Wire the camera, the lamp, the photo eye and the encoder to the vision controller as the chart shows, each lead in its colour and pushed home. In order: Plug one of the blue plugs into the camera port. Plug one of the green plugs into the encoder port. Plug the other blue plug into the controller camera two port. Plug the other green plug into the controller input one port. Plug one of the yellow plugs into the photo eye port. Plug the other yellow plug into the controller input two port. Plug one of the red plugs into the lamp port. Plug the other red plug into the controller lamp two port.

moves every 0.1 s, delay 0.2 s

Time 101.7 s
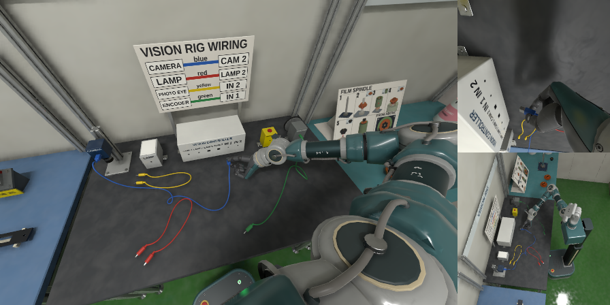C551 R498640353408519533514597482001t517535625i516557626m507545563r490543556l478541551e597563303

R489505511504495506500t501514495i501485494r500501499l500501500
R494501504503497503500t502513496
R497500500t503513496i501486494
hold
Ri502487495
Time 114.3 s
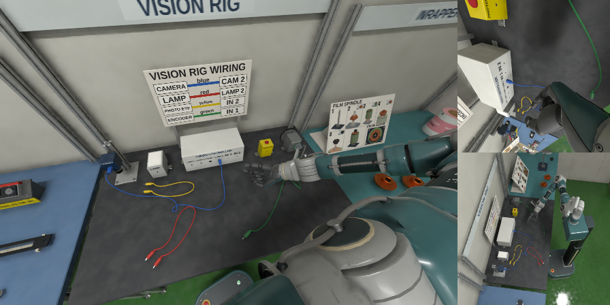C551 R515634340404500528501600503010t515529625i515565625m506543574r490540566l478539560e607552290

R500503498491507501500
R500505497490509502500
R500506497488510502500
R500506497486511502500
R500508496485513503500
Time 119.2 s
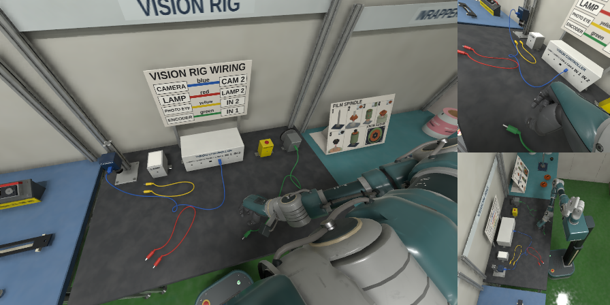C551 R514660302480597483434500575010t515529625i515565625m506543574r490540566l478539560e604564293

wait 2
Rt499497500i499504501
Rt499486502i499516502
Rt499472501i499526501
Rt501469500i500534498
Rt501471497i501525497
Ri501514497
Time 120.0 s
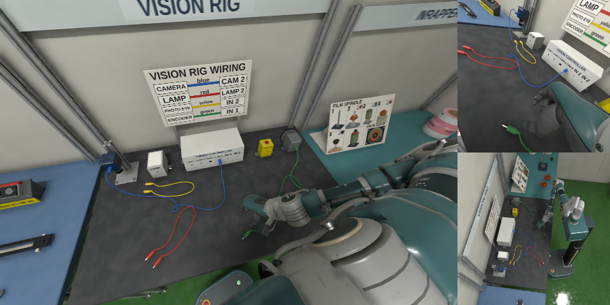C551 R513660302480597483434500575030t514516626i514580627m506543574r490540566l478539560e604564293

hold
hold
R500502497t499505501i500499500
R500504494t499511502i500493502
R501506490499500500500t500515501i500489502
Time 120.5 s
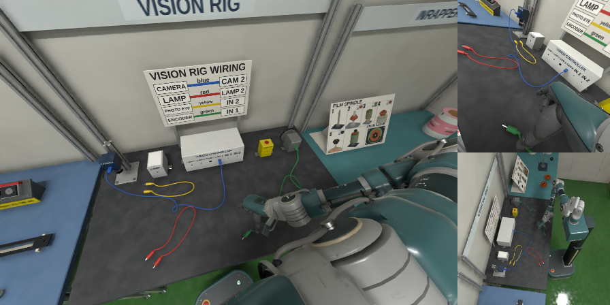C551 R513660302480597483434500575071t515488623i515605624m506543574r490540566l478539560e604564293

R501508489t500513497i500486499
R502509489t500510493i500488495
R502510490t500510486i500490489
R501511490t501510485i501489484
R500511491t501511488i501489487
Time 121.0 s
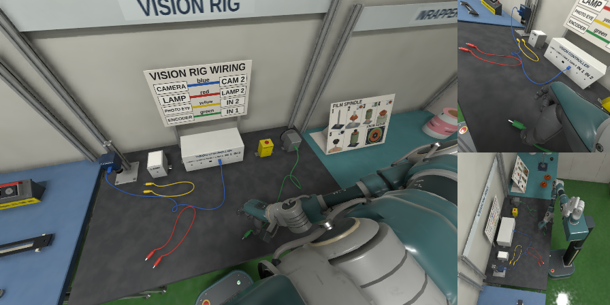C551 R514664298480596483434500575045t515506622i515589624m506543574r490540566l478539560e604566293

R501511492t501512494i501490493
R501512494t501510498i501490498
R500513494t501507500i501495500
R500512495t500501499i500497498m500500499r500500499l500500499
R500509496t499495500i500498500m500500501r500500501l501500500
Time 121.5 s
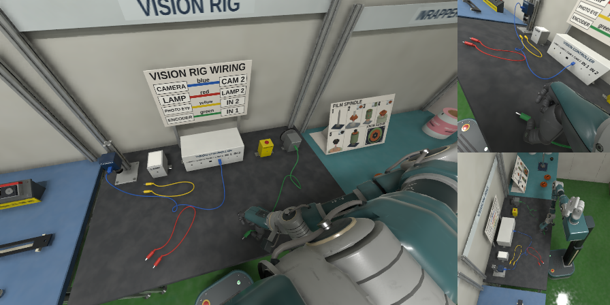C550 R515670294480596482434500575019t517523606i517572608m506543574r490540566l478539560e604571293

R501507497t501500500i500496500m500500501
Rt500502500i500496501m500500501r500500501l500500501
Rt501504500
Rt500504500
Rt500505499i501495498m500500498r500500498l500500499
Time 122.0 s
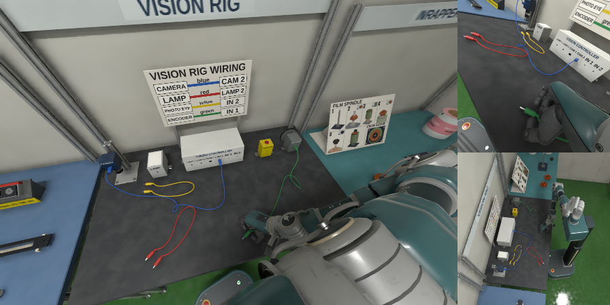C550 R516675292480596482434500575015t517525606i517566607m506543575r490540566l479539560e603574292

Rt500501500i500499500m500500499r500500499l501500500
Rt500501499i500498499
Rt500499501i499502501m500500501r500500501
hold
R499500499
R498503499i500501500
R498506499
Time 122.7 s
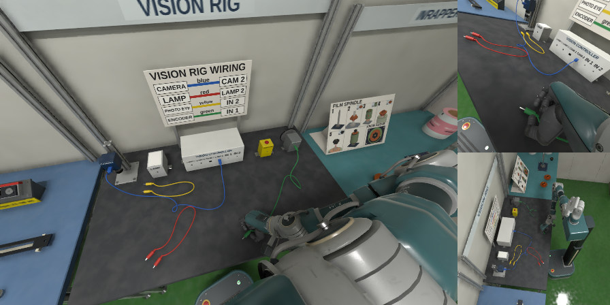C550 R516674292480596482434500575010t517529606i518564608m506543574r490540566l479539560e603574292

R498507499
R499507500
R499507500
R499506499
R499506498
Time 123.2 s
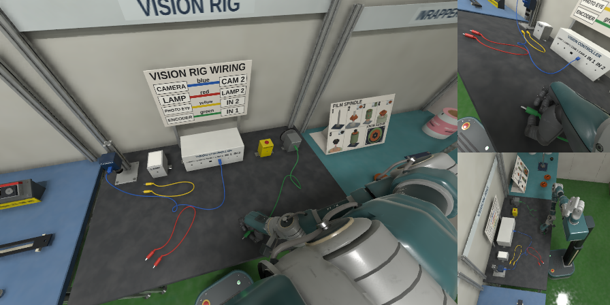C550 R515677292480596482434500575010t517529607i518565608m506543574r490540566l479539560e602577292

R499505498
hold
hold
hold
Rt500504501i500496501
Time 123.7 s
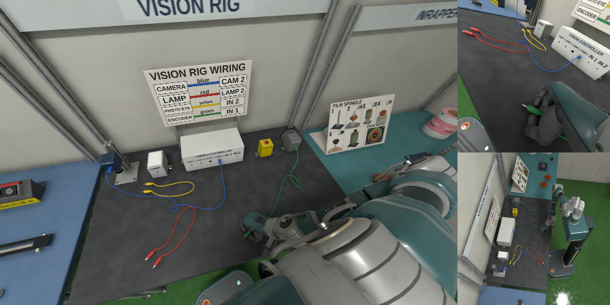C550 R515679293480596482434500575010t517529606i518565607m506543574r490540566l479539560e602578292

hold
Ri500495500
Rt500503500i501495500
Ri501495500
Ri501495500
Rt500498500i499500500
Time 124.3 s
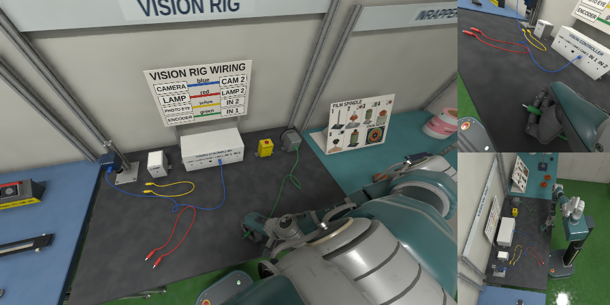C550 R515679292480596482434500575003t518533606i518559608m506543574r490540566l479539560e602578292

R500501499t500501499i500499499m500500498r500500498l500500498
R500498499t500502499i500498499m500500497r500500497l500500497
R500494500t500503499m500500497
R499491500m500500497r500500497l500500497
R498491499t500501500m500500497r500500497
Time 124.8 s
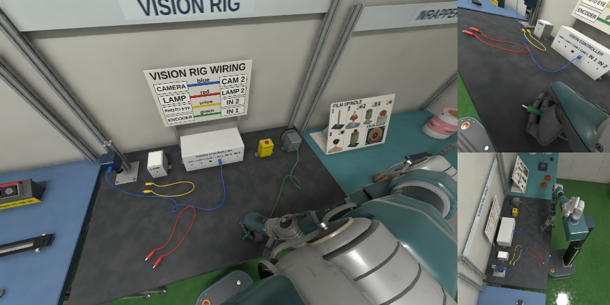C550 R515679292480596482434500575002t518534605i518558607m507543572r490540564l479539558e602578292

R499491498m500500497l500501498
R499492498r500501498
hold
hold
hold
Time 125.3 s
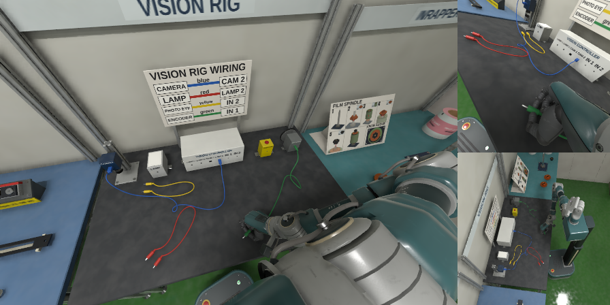C550 R515675292480596483434500575001t518534606i518558608m507543568r490541560l479540555e603575292

R501496504499503500500t500502499i501496499
R503491510497507501500t500503498i501496498m500501498r499501499l500501499
R504486516496511502500t500504499i501495498r500501498l500501498
R505484519495514502500m500500497
R504484521494515502500m500500498r500501498l500500498
R503487520494515502500t501504498
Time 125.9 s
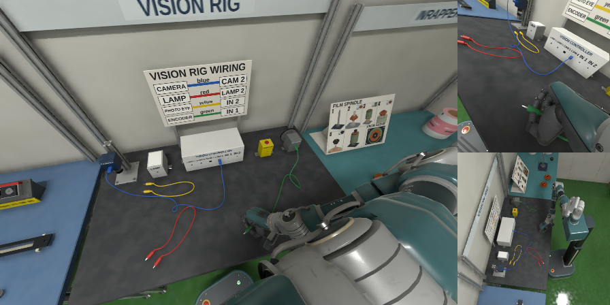C550 R516672296477595481441502581001t518534606i519557608m507544566r490542559l478541554e604571292

R501491518494515502500
R500495517494515501500
R501497517494515501500
R502497516494515502500
R502497515494515502500
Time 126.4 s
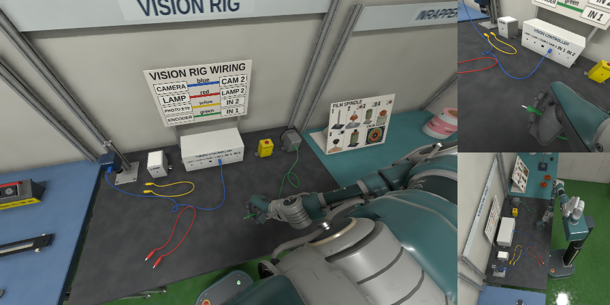C550 R518666306468592478465510593001t518534606i519557608m507544565r490542557l478541552e604566293

R502497515495515502500
R501498515495515501500
R501498515494515501500
R500498514494515502500
R500497513494515502500
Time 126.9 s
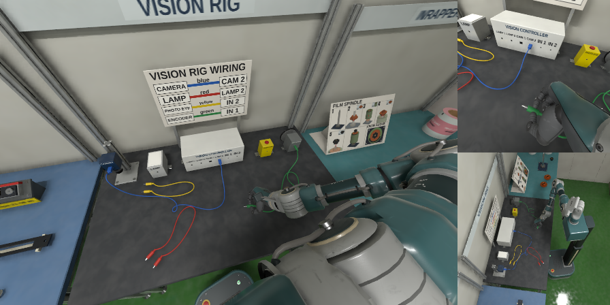C551 R519664315459589478491520598001t518534606i519557608m507544565r490542557l478541552e604565293

R499498512494515502500
R498498513494515502500
R498499514494515501500
R498499514494515501500
R497499514495515502500
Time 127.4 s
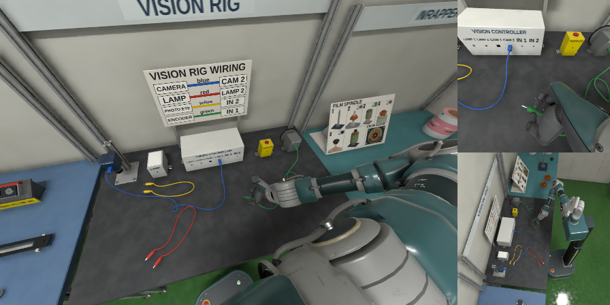C551 R518663322450584481516531594001t518534606i519557608m507544565r490542557l478541552e603567294

R497498514495515502500
R496499514494515502500
R494499514494515502500
R493499515494515502500e493508508
R493500515494515501500
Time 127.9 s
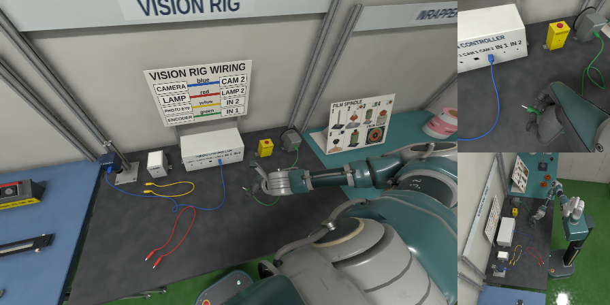C551 R517663331443581486539542582001t518534606i519557608m507544565r490542557l478541552e602570296

R491500516494515501500
R491501515494515502500
R489501517494515502500
R488503519494515502500
R486504522495515502500
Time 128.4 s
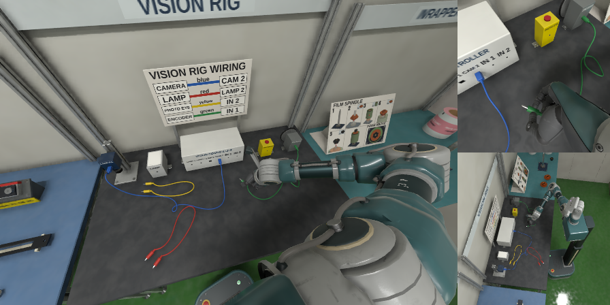C551 R513662339437578494558552563001t518534606i519557608m507544565r490542557l478541552e597576300

R486505522495515501500
R486504523494515501500
R485504524494515502500
R484505524494515502500
R485506523495515502500
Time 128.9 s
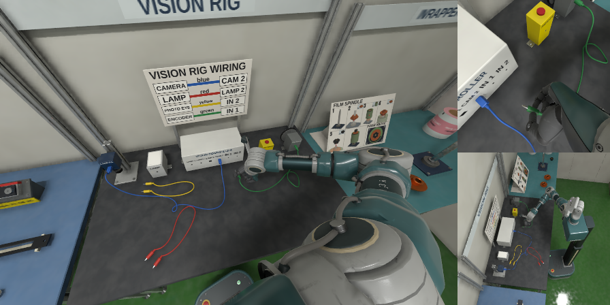C551 R506665351434575503570559539001t518534606i519557608m507544565r490542557l478541552e589585305

R487505518496512501500
R490503512497508501500
R494501505499504500500
R498500501500502500500
hold
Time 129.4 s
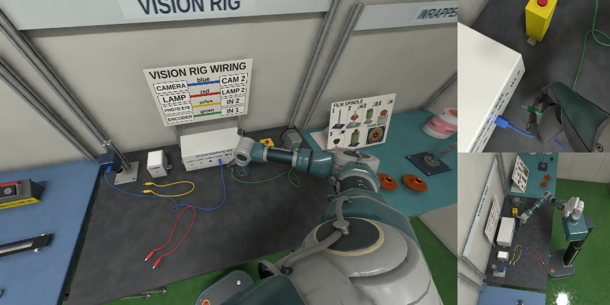C551 R500667363434574511575564517001t518534606i519557608m507544565r490542557l478541552e579593309

hold
hold
R499499501499501500500
R498498505497501500500
R497498510497501499500e490498507
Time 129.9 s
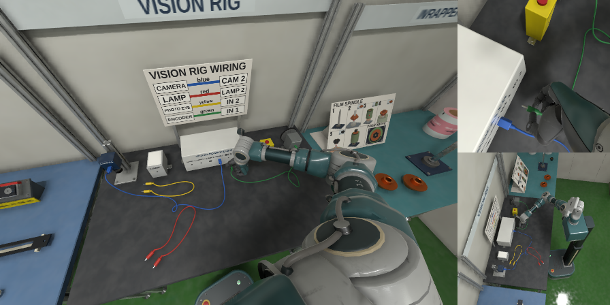C551 R499668363434574513575564515001t518534606i519557608m507544565r490542557l478541552e578594310

R496498512497501499500
R496499510
R497499507
hold
hold
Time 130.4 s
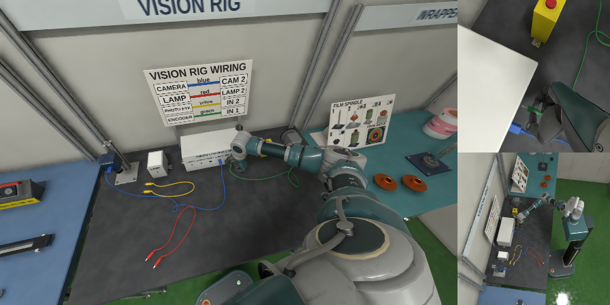C551 R498668369435575510576564511001t518534606i519557608m507544565r490542557l478541552e574594312

hold
hold
R500500499500501500500
hold
hold
hold
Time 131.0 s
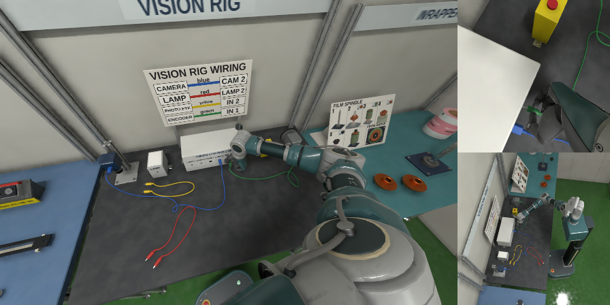C551 R498668369435575511576564511001t518534606i519557608m507544565r490542557l478541552e573594313

hold
hold
R500499498
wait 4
R499499500501501500500t501506498i501493497m500501499r500500499
R499499501t501507497i501493496l500501499
R499499501501501500500i501492496r500501499
R499499501t501508497m500500499
hold
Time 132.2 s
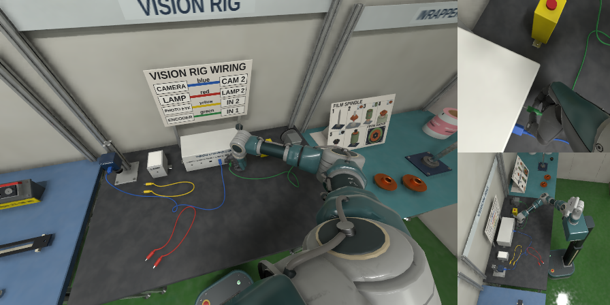C551 R498668370435575512576564510001t518535606i519556608m507545564r490542557l478542551e573594313

R499499500
R499500501
R499500501
R499499501
R499499501
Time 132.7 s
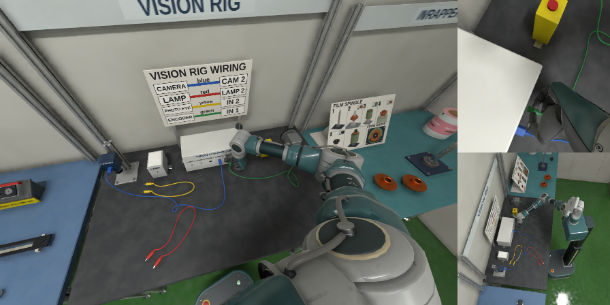C551 R497668371435575512576564510001t518535606i519556608m507545563r490543556l478542551e572595313

R499499502
R498499503
R498499503t502509496i502491495
R498499503t502511495i502489494
Rt503512494i503488493
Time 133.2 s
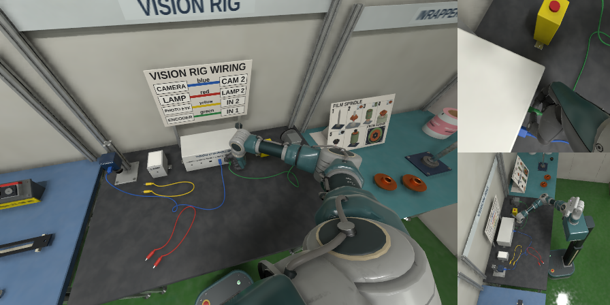C551 R497668372435575512576564510001t517535606i519556608m507545563r490543556l478542551e571595314

Rt503514493i503487492
Rt503515492i503485491
Rt503516491i503485490
hold
Ri503485490
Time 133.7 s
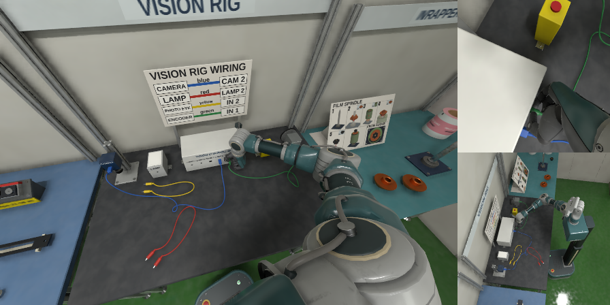C551 R497668373435575512576564510000t517535606i519556608m507545563r490543556l478542551e571595314

hold
hold
R498498501
hold
R498498502
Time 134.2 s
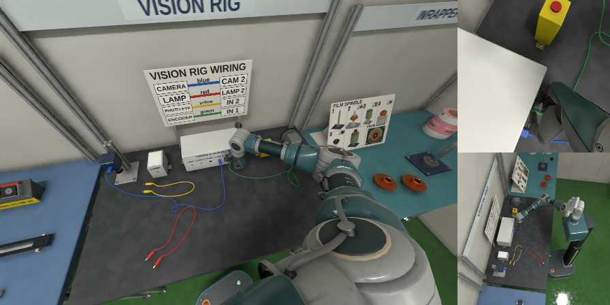C551 R497668373435575512576564510000t517536606i519556608m507545563r490543556l478542551e571595314

R498498503
R498498504
R498497504
R497497505
R497497505
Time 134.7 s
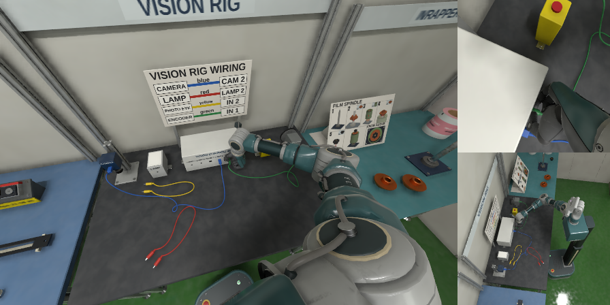C550 R497668374435575512576564510000t516536606i519556608m507545563r490543556l478542551e570595314

R497497505
R497497506
R497497507
R497497506
Rt505515492
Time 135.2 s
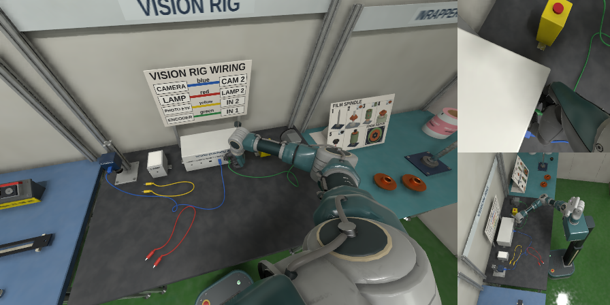C550 R496668375435575512576564510000t516536606i519556608m507545563r490543556l478542551e569595315

R497497504
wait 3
R498497502
R498497500
R499497499
R499498497
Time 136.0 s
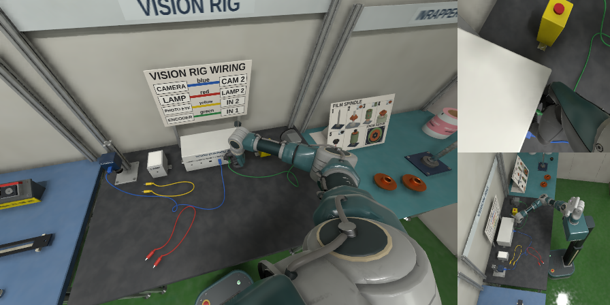C550 R496668375435575512576564510000t517536606i519556608m507545563r490543556l478542551e569595315

R499498496
R499498496
hold
hold
hold
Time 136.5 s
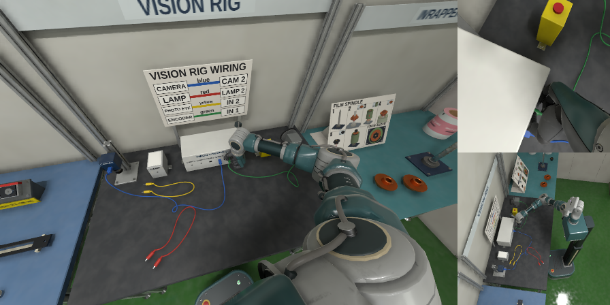C551 R497668373435575512576564510000t518536606i519556608m507545563r490543556l478542551e570595313

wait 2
Rt501508496i501492495
Rt499500500i500499500
Rt500499500i500501500
Rt500498500i500501500
Rt500498501i500501499
Rt500497500i500502499
Rt500493500i499509499m500499504r500498503l501498502
Rt499494499i499510499m500499506r500499503l500499503
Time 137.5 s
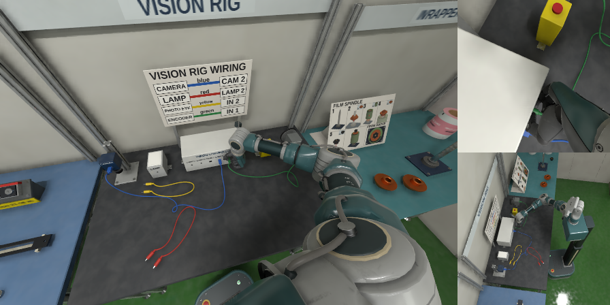C551 R497667373435575512576564510003t518533606i518559608m507545563r490543556l478542551e570595314

Rt499496500m500500506r500498506l501498506
Ri500502500m500500506l500500504
Rm500500505l500500502
Ri500498500m500499504r500500502l500500502
R500499498i500499500r500500502
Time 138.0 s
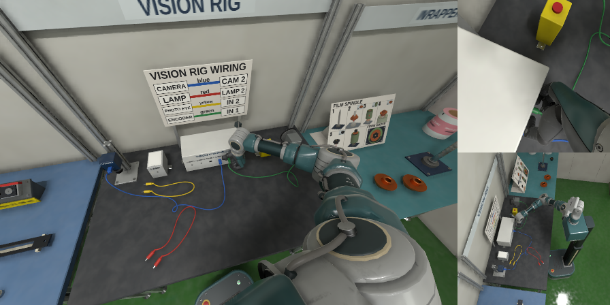C551 R496667373435575512576564510015t517527606i517569607m507544570r490541562l478540556e570595314

hold
Rr500500502l500500501
R503496497
R509489495r500499501l501499501
R517480488500499499500
R523472478501497499500
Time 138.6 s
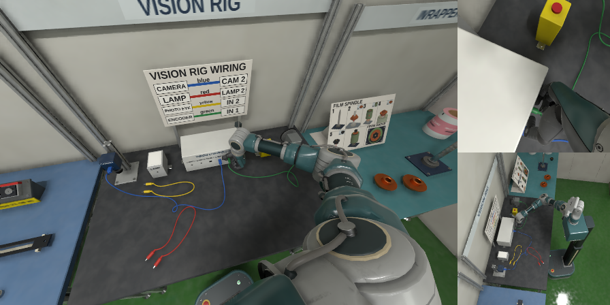C551 R497667373435575512576564510013t517527606i517567607m507543574r490541565l478540559e571595314

R523469474502495499500
R518472476503493498500
R507478483504491497500
R495484489505488496500
R491490494504490497500
